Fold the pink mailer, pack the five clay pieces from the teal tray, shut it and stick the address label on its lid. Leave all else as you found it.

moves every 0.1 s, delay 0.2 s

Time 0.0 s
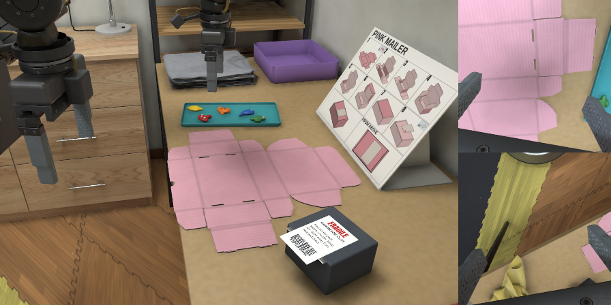C532 R443579373500600500511500599110e434509312 L492595483500600500511500599110e444521521

hold
R500497500 L500497500
R500491500e500491500 L500491500e500491500
R500483500e500483500 L500483500e500483500
R499476500e499477500 L499476500e500477500
R499473500e498476500 L499473500e499476499
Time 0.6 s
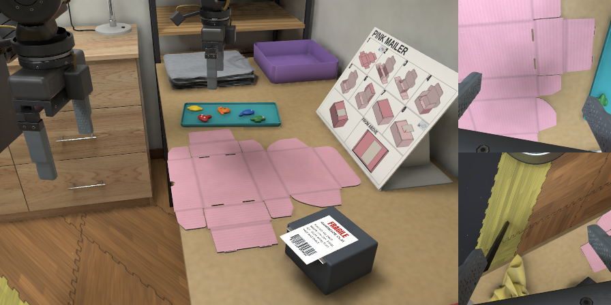C532 R443577373500600500511500599110e434507312 L492592483500600500511500599110e444519521

R500475500e499477500 L500475499e500477499
R500478500e500478500 L500477499e500478500
R500479500e500478500 L500478500e500478500
R500479500e500479500 L500479500e500479500
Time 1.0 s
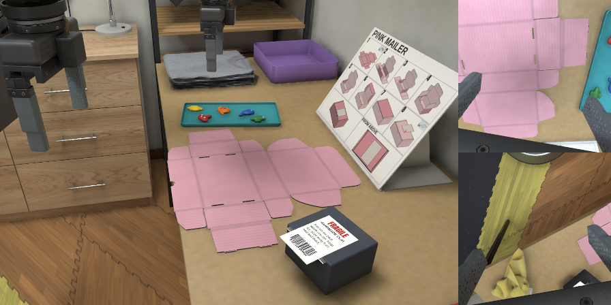C532 R443566373500600500511500599110e433498312 L491582483500600500511500599110e444510521

R500482500e501481500 L500483500e501481501
R500489500e503486499 L500489500e501486501
hold
hold
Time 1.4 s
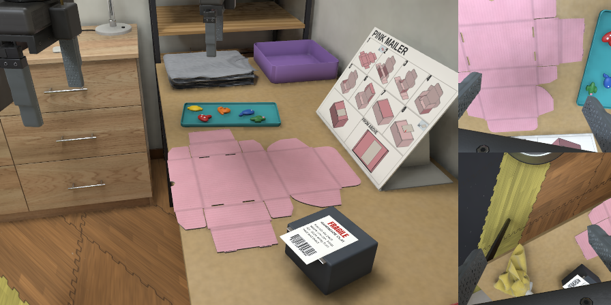C532 R443558373500600500511500599110e434489312 L491574483500600500511500599110e444501521

hold
hold
hold
hold
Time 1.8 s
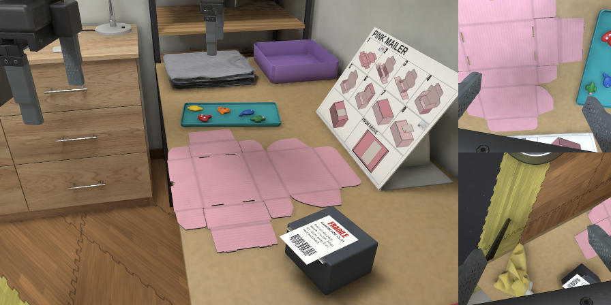C532 R443558373500600500511500599110e434487312 L492574483500600500511500599110e444499521

B500500506
B501500517
B501500529
L499500502 B501500540
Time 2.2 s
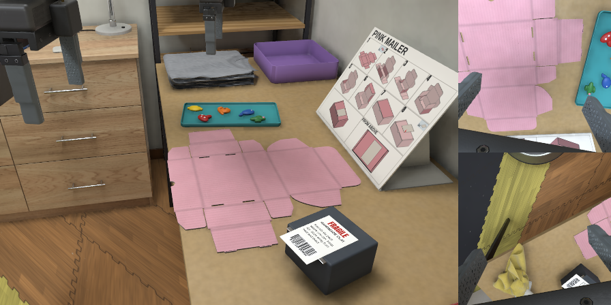C532 R444558374500600500510500599110e435487312 L491574484500600500510500599110e444499522

B502500550
L499500502 B502500559
R500500501 B502500566
L499500501 B502500572
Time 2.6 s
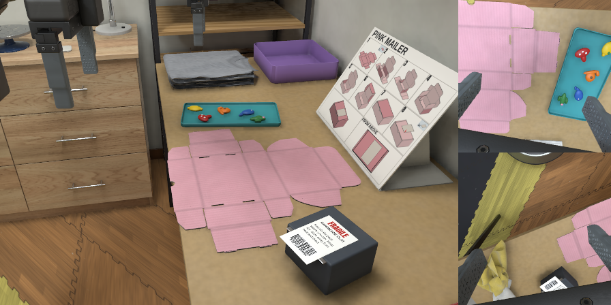C532 R448558386500600500497500600110e445487322 L480574502500600500497500600110e431499531

B503500577
R499499501 B503500578
B503500578
B502500577
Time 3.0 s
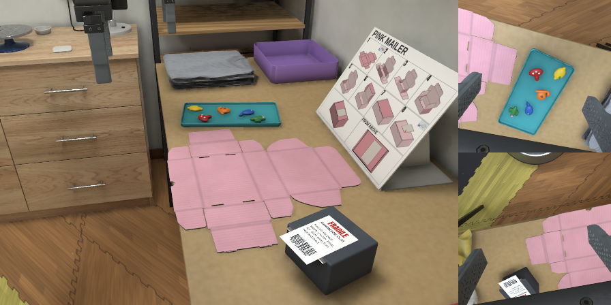C532 R451558408500600500476500597110e462487344 L457574528500600500475500597110e404499545

B502500574
B502500568
B503500560
B502500552
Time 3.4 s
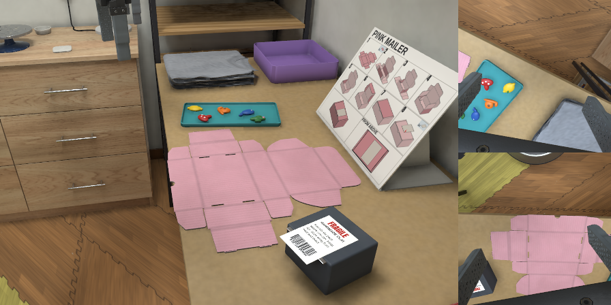C532 R449558430500600500454500589110e475487371 L428574548500600500454500589110e372499553

B502500542
L501499499 B501500531
R500500498 L501499498 B501500520
R501500498
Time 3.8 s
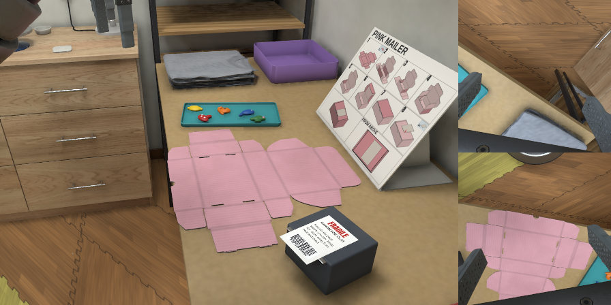C532 R446558444500600500442500581110e480487391 L408574558500600500442500581110e349499554

R501500498 L502500499 B504500492
B510500475
L504500499 B517499459
R505501500 B523499446
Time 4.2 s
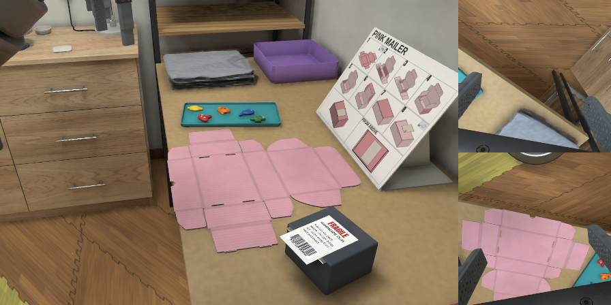C532 R446558445500600500441500581110e481487395 L408574559501600500441500581110e346499555

R504501499 B527499438
L502500499 B530498432
B530498430
B529498435
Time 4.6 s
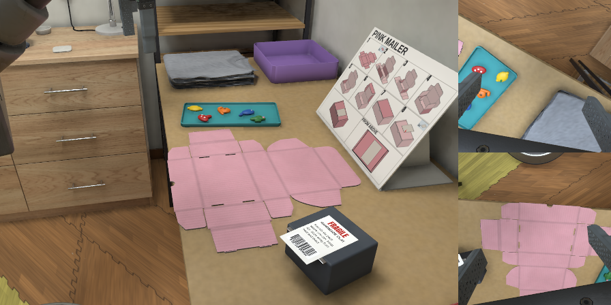C532 R461558435500600500455500590110e485487381 L442574553500600500455500589110e376499559

B525499443
B520499455
B513499469
L496499501 B507500484
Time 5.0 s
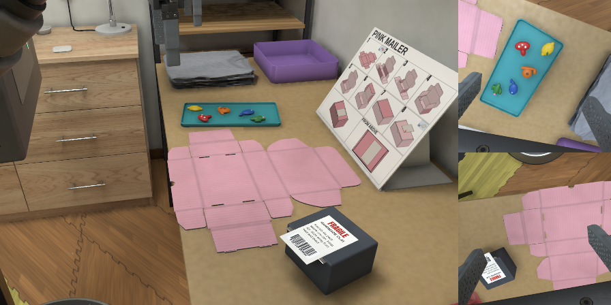C532 R474558421500600500473500596110e488487362 L478574541500600500473500596110e416499559

R497499501 L496499502
hold
hold
hold
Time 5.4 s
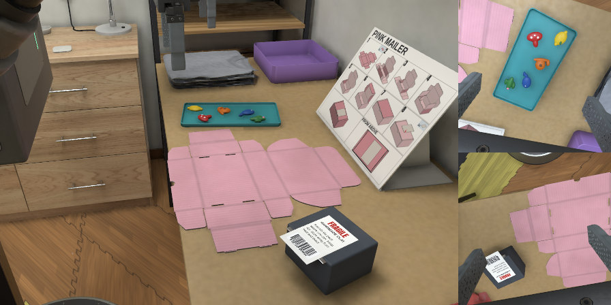C532 R476558417500600500477500597110e488487357 L484574537500600500477500597110e427499557

hold
hold
hold
hold
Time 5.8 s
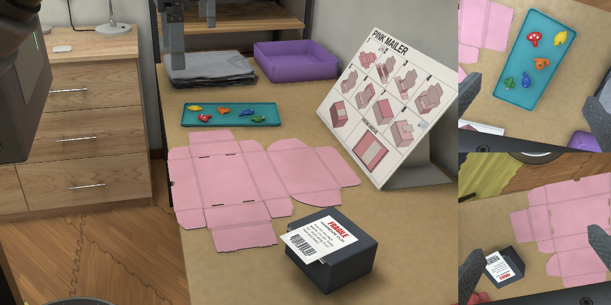C532 R476558417500600500477500597110e488487357 L485574537500600500477500597110e427499557

hold
hold
R510505501500518500466e494492499 L506504492500518500466e504488490
R520510504499537500500e487483499 L511507484501535500500e509481481
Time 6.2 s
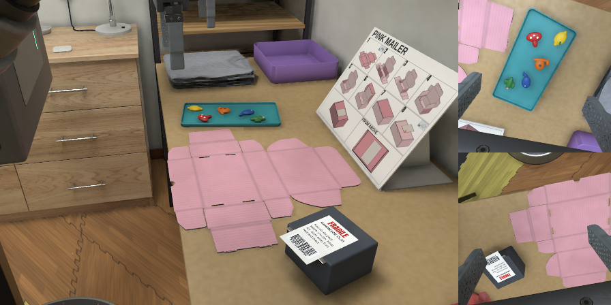C532 R476558418500600500477500597110e488487357 L484574538500600500477500597110e427499557

R525512504499546500500e484480502 L513508480501544500500e513485480
R525512504500546500500e486483504 L514509480500544500500e514494485
R526512505500546500500e496494506 L514510482500544499500e515500488
R525514505500546500500e507508507 L514511482501544499500e516503489
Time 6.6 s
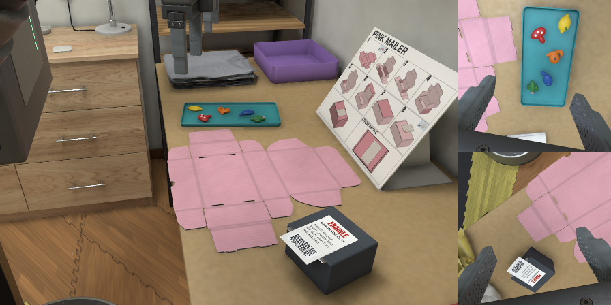C532 R484562419499600499526501596080e484482357 L489577531500600501525499597076e431494551

R525521505500546500500e515519507 L514515481501545499500e517505489
R526528504500546500500e518524508 L514519480500544500500e517505488
R526533504500546500500 L514523480500544500500e519513492
R525535505500545500500 L514526481500544499500e520518494
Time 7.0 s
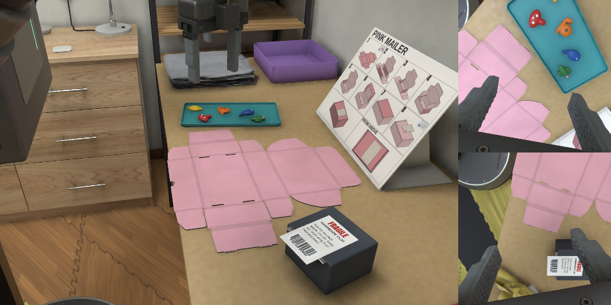C532 R494569421498600499580502560076e486484360 L494582524501600501578498563076e437495546

R524537506500546500500 L514528481500544499500e520519493
R524538506500546500500 L514529481500544499500e519519491
R524542505500545500500 L514530480500544499500e520524492
R524547504500544500500 L513533480500544499500
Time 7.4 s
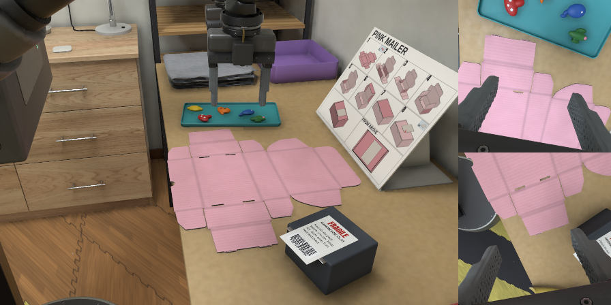C532 R504584423497600500600503498076e494496364 L500593516502600500600498505076e446501543

R523551505501542500500 L513539480499544499500
R522554505501542500500 L513544481499545499500e522530487
R522555505501541500500 L513546481499544499500e522533486
R522555505500540500500 L513547481500544499500e521535484
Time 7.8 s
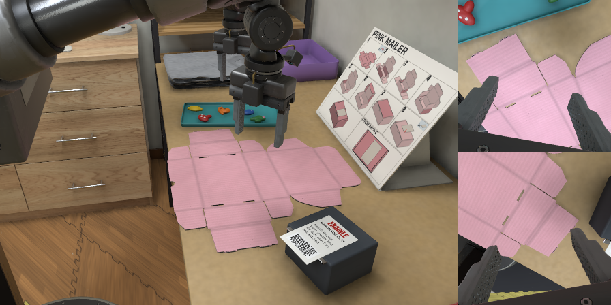C532 R514604425497600502580504440076e501512367 L506608507502600498583497444076e454511538

R522555505500540500500 L513547480500544499500e520535481
R521552505501538499500 L512544481499541499500e517538483
R514532503501524499500 L508527489499526499500e510527490
R505512501 L502510496
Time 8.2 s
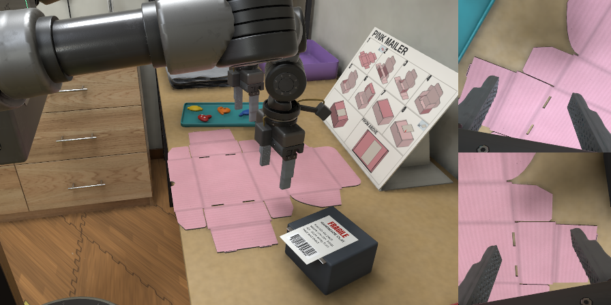C532 R524627427498600503533504406076e505532371 L511628499501600496534496406076e463525531

L499499500500502499500
R498498500500500499500 L498499500
R500499500
hold
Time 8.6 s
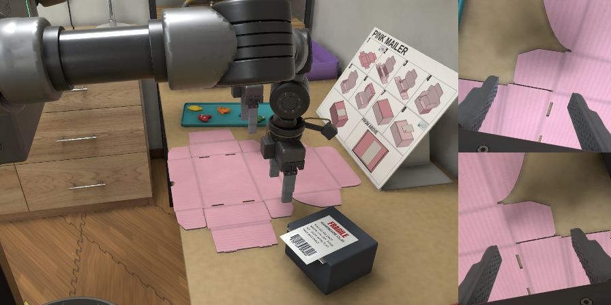C532 R526632427499600504519504402076e505539372 L512632497501600495519495402076e466532528

hold
R500518502 L500518499
R500535502 L501535497
R500540502 L501539497
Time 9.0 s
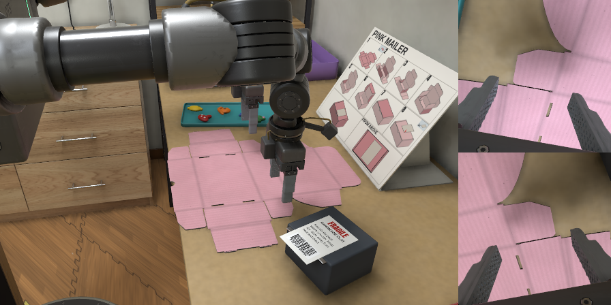C532 R526633427499600504519504402076e505539372 L513633497501600495519495402076e466532528

R501531504 L503531496
R499516507 L502517493
R497505509 L501505490
R497502508
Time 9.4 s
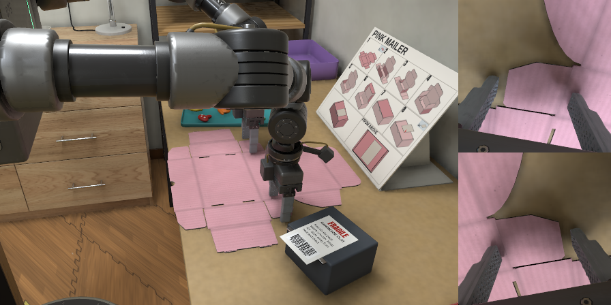C532 R526647428499600504519504402076e505549376 L513647496500600496519496402076e468542525

R499501504 L501501496
R500497503 L501498497
R500494503 L501494497
R499490504 L501490496
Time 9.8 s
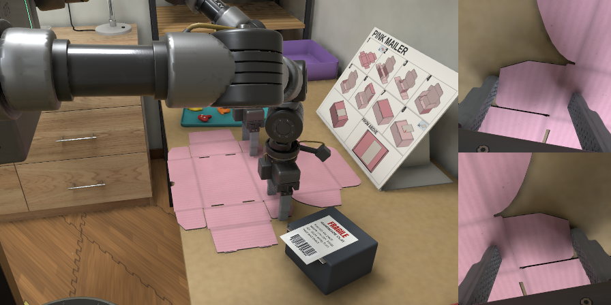C532 R526647430499600503519503402076e504550379 L513647494501600497519496402077e469543523

R498489504 L500489496
R498489505 L500489495
R499490505 L501489494
R499490506 L502490493
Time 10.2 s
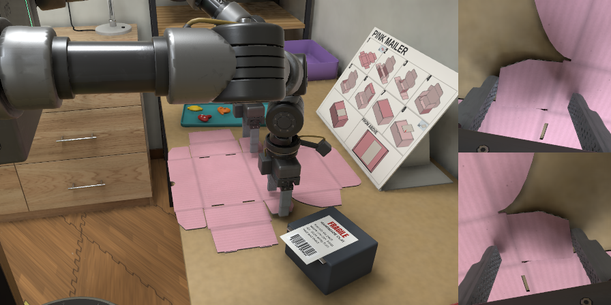C532 R526644431500600503519503402077e504548378 L514644493501600497519496402077e469541523

R499491506 L502491493
R499494505 L501494494
hold
hold
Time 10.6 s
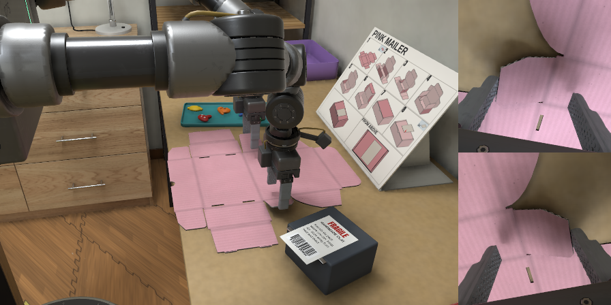C532 R525641432500600503519503402077e504545379 L514640492501600497519497402077e469539523

R499500503
hold
R500499501 L500499499
R501498497 L499498503
R501506493 L499506507
R502521489 L498521510
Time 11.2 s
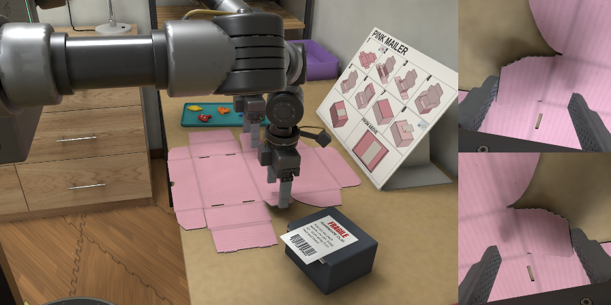C532 R525640432499600503519503402076e504545379 L514640492501600496519496402076e469538523

R501525493 L498525506
R500514502 L501514498
R498499508 L502498493
R498489510501500500500 L502489491
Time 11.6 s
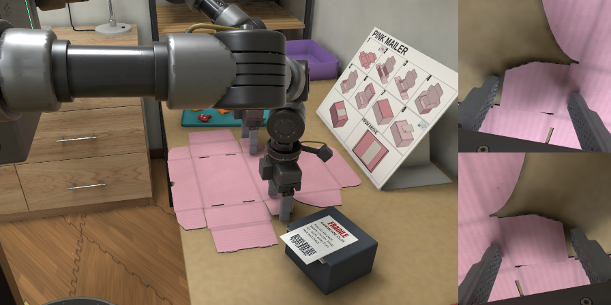C532 R526647429499600504519504402076e504549376 L513647495501600495519495402076e468543525

R498482509503500500500 L502483491498500499500
R497478513505500501500 L503478487495500499500e498484504
R496478518508500502500 L503477481492500499500
R495478523510499502500 L504479477490500498500
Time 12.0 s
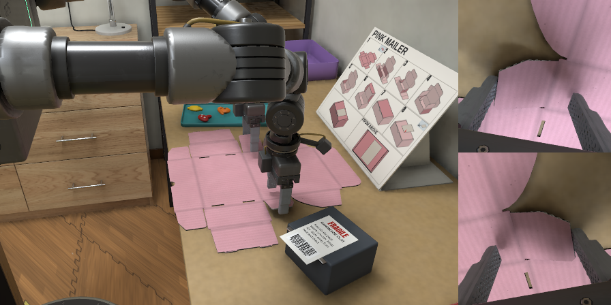C532 R526642432499600505519505402077e504548378 L514642492501600495519495402077e469541524

R495483525512499502500 L505483475488500498500
R495486525513500503500 L506487475487500497500
R496491520510500503500e501499494 L504491480490500498500
R498496510505500501500 L502495489
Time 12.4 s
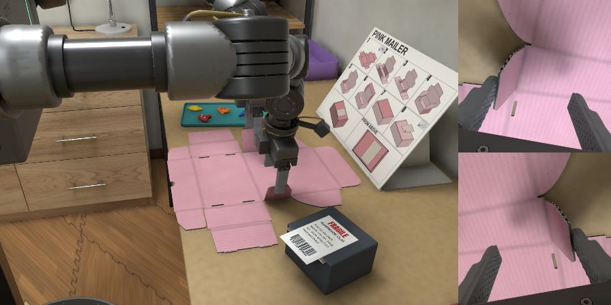C532 R524634440497598519519519404076e505544375 L516634484503598481519481404076e467537526

L500498497498500500500
hold
hold
hold
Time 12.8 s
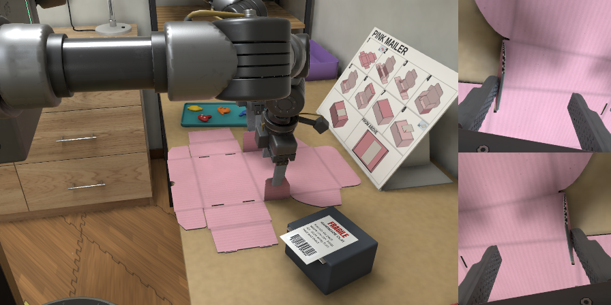C532 R523633444495597525519525405076e505544373 L516633480505597475519474405076e466537528

R500499500500500500460 L500500500500500499460
hold
hold
hold
hold
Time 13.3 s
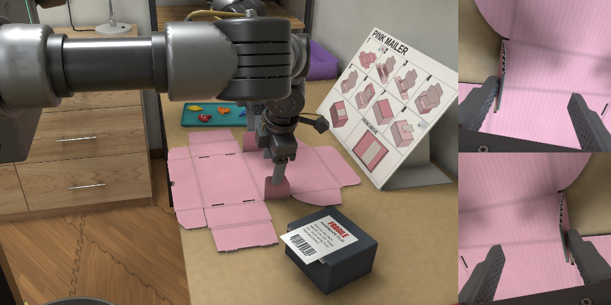C532 R523633444495597525518525405060e505544373 L516633480505597475519474405069e466537529

hold
R499504503502500501500 L501503497498500500500
R498511509507500502500 L502510491494500499500
R497517514510500502500 L503516486491500498500
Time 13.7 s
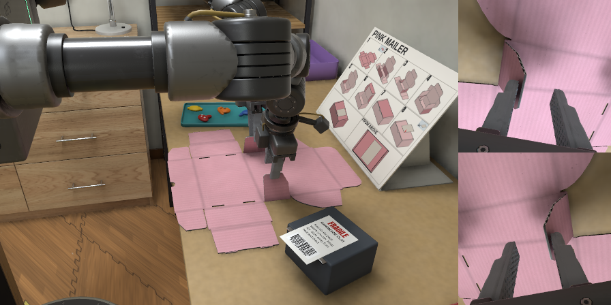C532 R523633444495597525518525405036e505544373 L516633480505597475519474405036e466537529

R497519517510500502500 L503519483490500498500
R497519516508500501500 L503519484492500499500
R497519511506500501500 L502519489494500499500
R498514506504500501500 L501515494496500499500
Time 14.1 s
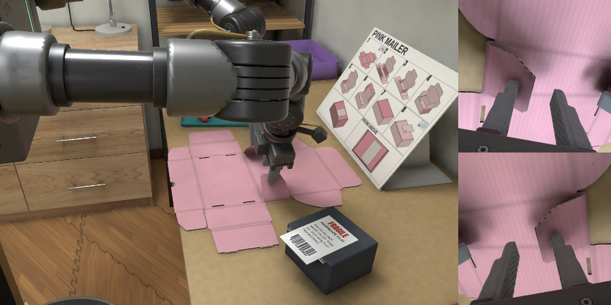C532 R522638449493593535518536408036e505551371 L517638475507593465518464408036e466544530

R499508502 L500508497
R499505502501500500500
hold
hold
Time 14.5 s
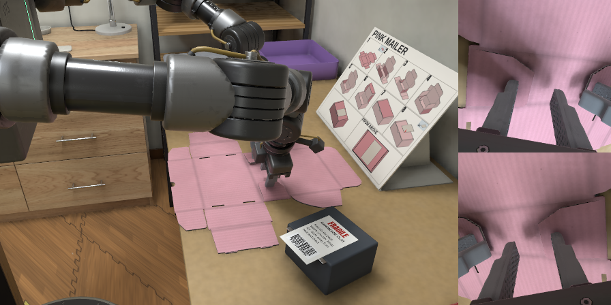C532 R522643452492591541517542411036e504556371 L518643472508591459518459411036e465550530

L493490496499494500540
R500503500500500500500 L484478493498485500540
R501494494495500499500 L473481492499473500540
R502484487488500498500 L464492491499465500527e484502525
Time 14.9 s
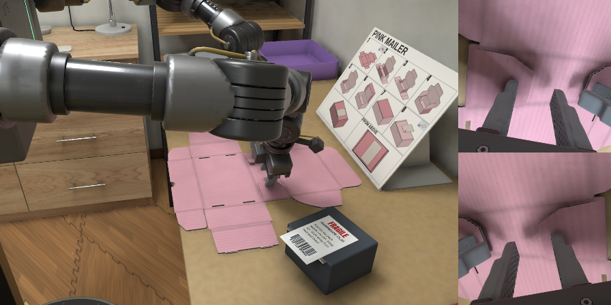C532 R522643452492591541517541411036e504556371 L517642471509591460520459411039e465549531

R505482478480500497500 L459500489499461500500
R509487472475500497500 L459500488499460499500
R514495471476500499500 L460501489500461499500
R516501474481499502500 L461502490500463500500
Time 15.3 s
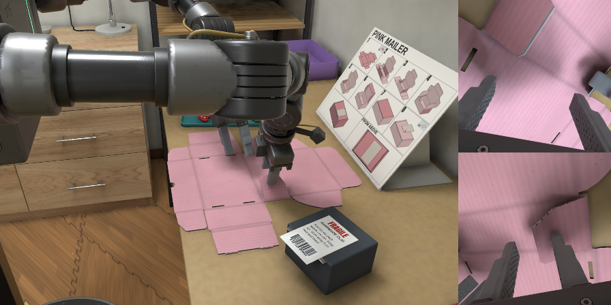C532 R522639447494596526518527405036e505549376 L504637468527591467557458429080e459549541

R513503482488499503500 L465502491500467500500
R507500492495500501500 L469502492500470500500
L470501492500472500500e528487436
L470501492501472501500e530475419
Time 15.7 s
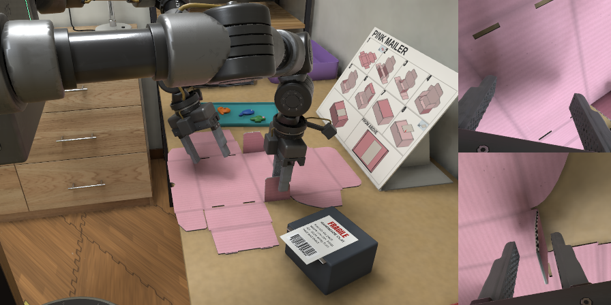C532 R528638438493600500519501402036e501545390 L487638464541590484584456467080e464551532

L470501493501472501500e525465404
L472502495502473500500e514467399
R500500499 L481501498502481500500e505478428
Le500489468
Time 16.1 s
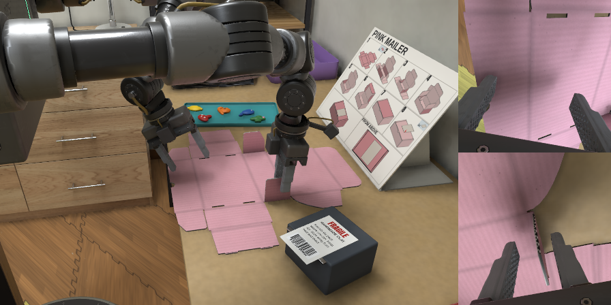C532 R528638437493600499519500402036e501545391 L475638460543590500590457503080e475543502

L499500503
hold
hold
R500500498500500500464
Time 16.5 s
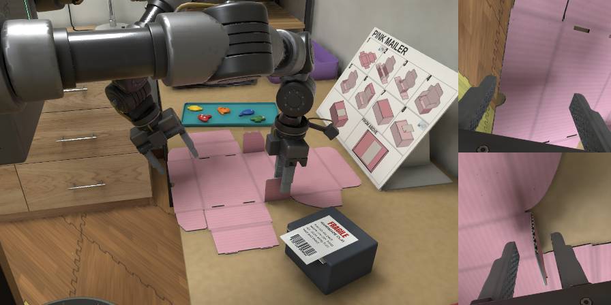C532 R528638437493600499519500402036e501545391 L470638460543590508588456517080e476537484

R500500496
hold
L500501500
R501500500500499500500 L501505498
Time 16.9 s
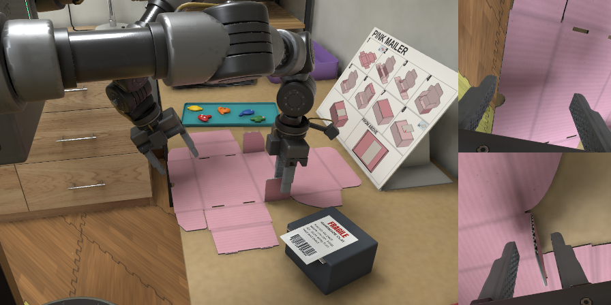C532 R528638436493600499519500402030e501545391 L470638460543590508588456517080e476537484

R500498500 L501508496
R500489501499500503500 L501507497500499500500
R499480501499500506500
R499475501498500507500
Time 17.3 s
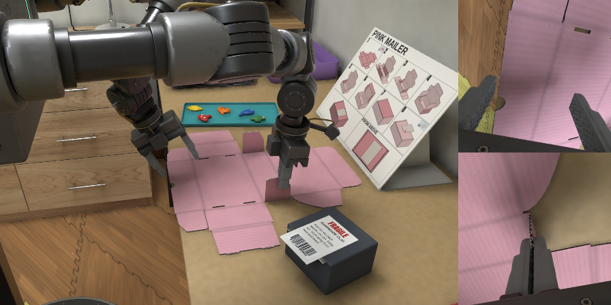C532 R529638436493600499520500402002e501545390 L470640459543590508588456517080e476539483

R498476501498500507500e494485517 L501500501
R499484501 L511500502
R500494500 L520500504
L517499504
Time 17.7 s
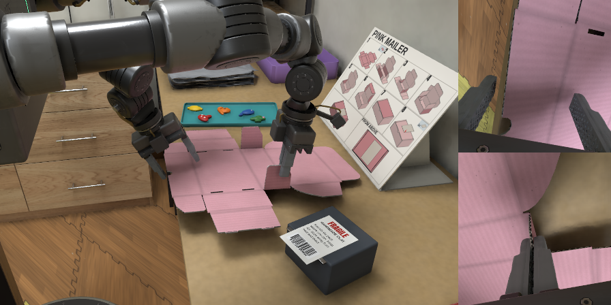C532 R528629437484599497520500402002e499540396 L470641459543590509588456518080e476539483

R500500500
hold
hold
hold
